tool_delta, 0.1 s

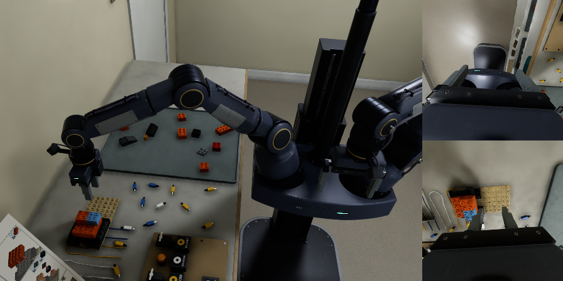R -327 799 714, 0 100 0, 10 0 99, 42. L 360 642 597, 0 100 0, -99 0 12, 110. Base. Camera 906, 2 64 77, 100 -4 0

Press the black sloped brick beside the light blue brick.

R490553503500500501504 L500500500500500500500 B500500500
